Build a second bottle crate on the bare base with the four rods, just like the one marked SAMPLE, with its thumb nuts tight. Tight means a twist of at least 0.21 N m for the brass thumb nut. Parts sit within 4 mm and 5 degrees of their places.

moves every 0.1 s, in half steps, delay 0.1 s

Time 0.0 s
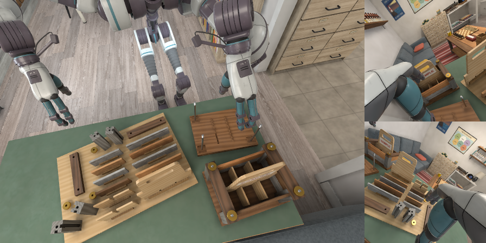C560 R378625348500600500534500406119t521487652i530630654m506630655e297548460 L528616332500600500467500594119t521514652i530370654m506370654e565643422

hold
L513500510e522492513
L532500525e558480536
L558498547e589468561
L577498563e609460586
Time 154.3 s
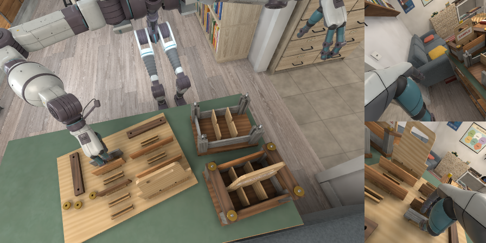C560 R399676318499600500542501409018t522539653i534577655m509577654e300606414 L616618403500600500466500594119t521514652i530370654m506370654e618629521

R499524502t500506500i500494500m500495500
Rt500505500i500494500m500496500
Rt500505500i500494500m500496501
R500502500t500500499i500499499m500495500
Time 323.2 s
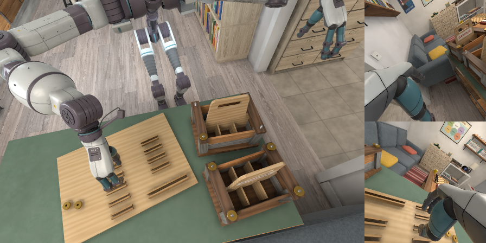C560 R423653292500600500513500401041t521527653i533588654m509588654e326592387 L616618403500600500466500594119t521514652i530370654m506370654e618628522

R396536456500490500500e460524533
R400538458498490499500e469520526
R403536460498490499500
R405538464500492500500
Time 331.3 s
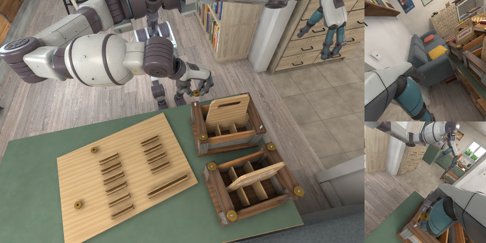C560 R500635365500600500593500535019t523540652i533579654m508580654e365588367 L616618403500600500466500594119t521514652i530370654m506370654e618628521

R490544494
R491524495
Rt501520493m500488495
Ri498493498
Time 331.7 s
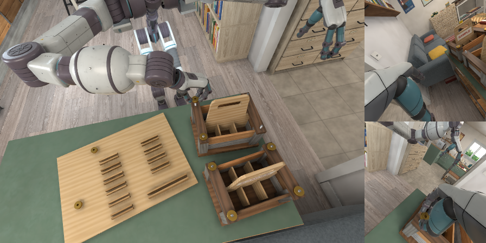C560 R498643364500600500593500536019t523540652i534578654m508580654e364592367 L616618403500600500466500594119t521514652i530370654m506370654e617628522

hold
R499500502
hold
R500502500499500502500
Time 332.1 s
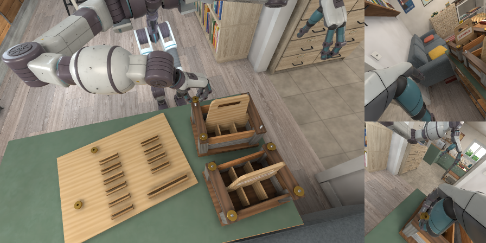C560 R498643364500600500593500536019t523540652i533579654m508580654e364592367 L616618403500600500466500594119t521514652i530370654m506370654e617628522

R500508500
R500514500
R500516500
R500514500
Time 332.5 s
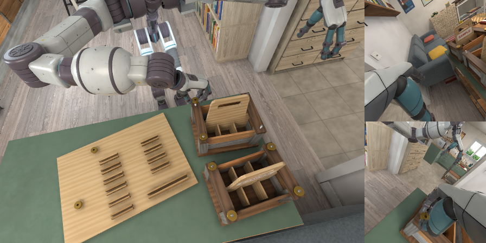C560 R498645364499600500593501536019t523540652i533579654m508580654e364593367 L616618403500600500466500594119t521514652i530370654m506370654e617628522

hold
R500502500
hold
hold
R500506500
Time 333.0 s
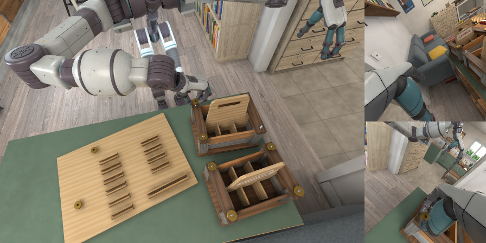C560 R498647364500600500593500536019t523540652i533579654m508580654e364594367 L616618403500600500466500594119t521514652i530370654m506370654e617628522

R500512500
R500512500
R500510500
hold
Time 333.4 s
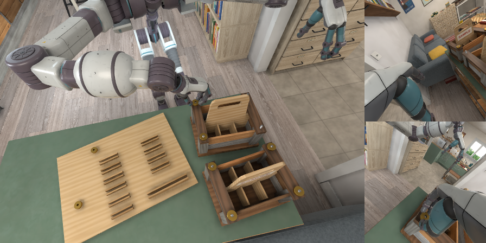C560 R498649364500600500593500536019t523540652i533579654m508580654e364595367 L616618403500600500466500594119t521514652i530370654m506370654e617628522

hold
hold
R501500503501528498500e479480509
R501500503500556496500
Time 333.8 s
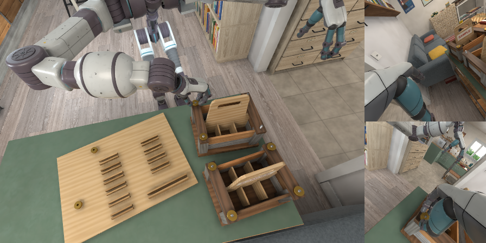C560 R498649364500600500594500534019t523540652i533579654m508580654e364595367 L616618403500600500466500594119t521514652i530370654m506370654e617628522

R502496504500562496500t501522492
R502496504499560497500t501525491i499490497m500487495e480456514
R503496502499558497500t502528489i499489496m500485493
R504496500499558497500t502530488i499488496m500484493e499458509
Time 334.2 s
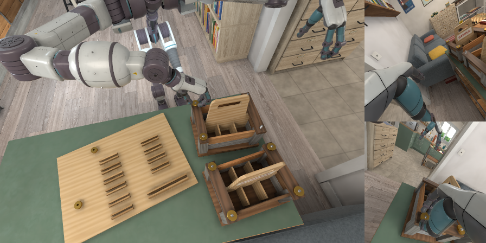C560 R498649364502600500599498488019t522540652i533578654m509580654e359587370 L616618403500600500466500594119t521514652i530370654m506370654e617628521

R504494498499560497500m499484493
R505494499498562499500i498490497
R505492496498566499500
R505492496497572498500e544476491
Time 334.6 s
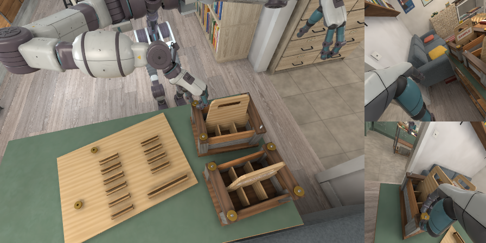C560 R499649365502600500584498446018t522540652i533577654m509579653e360581371 L616618403500600500466500594119t521514652i530370654m506370654e618628521

R504494498497576498500e563468490
R503494499497576501500
R503494499498576503500
R502496501498576503500e596470491
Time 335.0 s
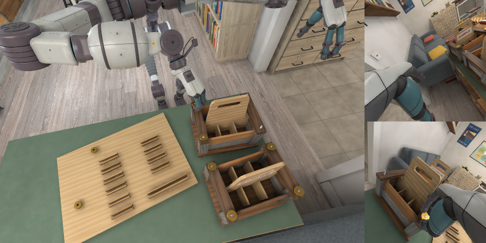C560 R499649364503600498542497409018t522540652i533578654m509580654e371576368 L616618403500600500466500594119t521514652i530370654m506370654e618628521

R501496503498576503500
R502496504500576504500e600478495
R502496504500576504500
R501498503500576504500t502522492i499491497m500487495e591486502
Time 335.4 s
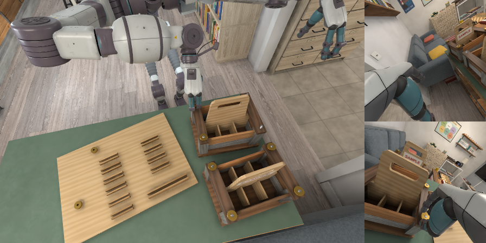C560 R499649364501600498487498401018t522541652i533578654m509580654e390572366 L616618403500600500466500594119t521514652i530370654m506370654e618628521

R500498504501578503500t500507498i500497499m500495498e591466514
R500498504501572503500t500499500i499500500m500499500e581456519
R501500503502546504500t499499500i499500500m499500500e550460517
R500502500503518502500t499499500i499500500m500500499e519474511
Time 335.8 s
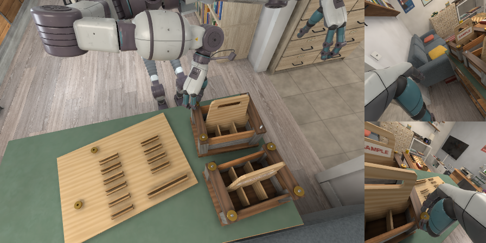C560 R500649364500600498438499421021t523540652i533581655m509582654e408566368 L616618403500600500466500594119t521514652i530370654m506370654e618628521

R498502499503504499500t499499500
Rt499497500i500502500m500502500
Rt499491500i500507499m500507500
Rt499488501i500509500m500508501
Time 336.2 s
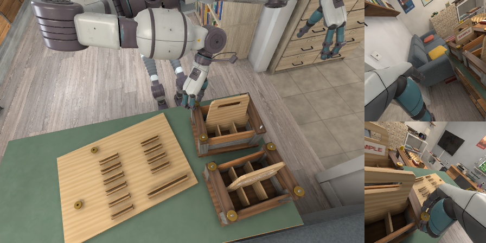C560 R499650364500600500435500424025t522537652i533582655m509583654e410563370 L616618403500600500466500594119t521514652i530370654m506370654e617628521

Rt499492501i500506500m500505500
R499500502500486500500i500501501m500500501
R499500502499446502500m500498500e460488502
R498498503497410501500
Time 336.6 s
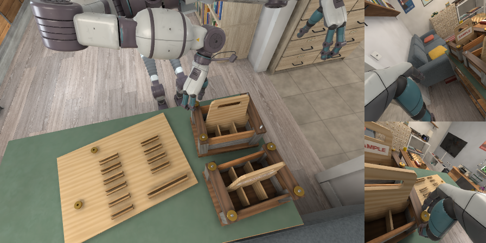C560 R500650364500600500443500418041t521527653i533589655m509589655e409563369 L616618403500600500466500594119t521514652i530370654m506370654e618628521

R494496506497396501500e398494501
R493496505497394501500e381502503
R495496501497394498500e372520505
R495498497498396496500e366532508
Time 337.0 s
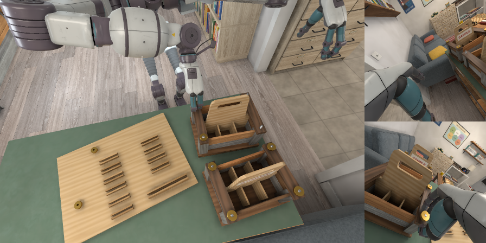C560 R499649365498600497516498401040t521527653i533588655m509588654e391562370 L616618403500600500466500594119t521514652i530370654m506370654e617628522

R495496493498402496500
R498496492499408495500e398538513
R501496491501418494500
R502498492503426495500e448508514
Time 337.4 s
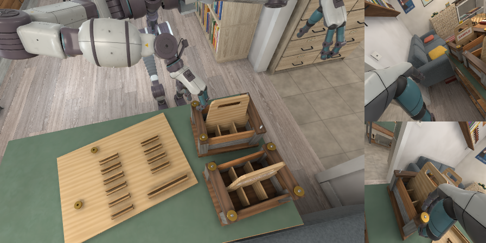C560 R499649364501600495577496436040t521527653i533588655m509588654e367568372 L616618403500600500466500594119t521514652i530370654m506370654e617628522

R504500493504436498500e472500509
R503498495504442498500e484518500
R501502498503444499500e484552488
R500502500503444499500e487588479
